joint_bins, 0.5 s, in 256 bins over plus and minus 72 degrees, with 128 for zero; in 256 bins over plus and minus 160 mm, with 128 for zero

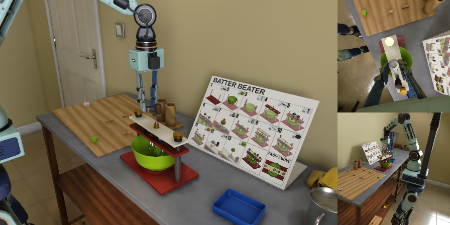R joints 8 27 -27 96 14 61 55, 466 -243 235, 0 1 -100, 100 -10 0, 32. Torso joints 435. Base. Camera -59 -905 559, 63 67 -39, 73 -68 0

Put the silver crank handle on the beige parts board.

104 116 131 145 122 121 154 0 128 128 128 128
